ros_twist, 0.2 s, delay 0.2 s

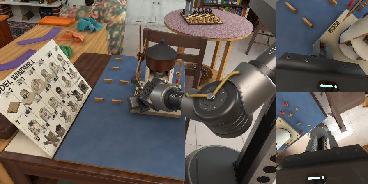R 361 -358 314, -1 1 -100, -39 -92 0, 37. L 552 114 50, 35 -57 -74, -85 -53 0, 14. Base. Camera 426 811 661, 13 -78 -61, -98 -18 1

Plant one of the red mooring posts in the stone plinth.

right_twist: {linear: {x: 0.000, y: 0.000, z: 0.000}, angular: {x: 0.00, y: 0.00, z: 0.00}}
right_gripper: {position: 0.037}
left_twist: {linear: {x: 0.000, y: 0.000, z: 0.000}, angular: {x: 0.00, y: 0.00, z: 0.00}}
left_gripper: {position: 0.034}
cmd_vel: {linear: {x: 0.000, y: 0.000}, angular: {z: 0.00}}
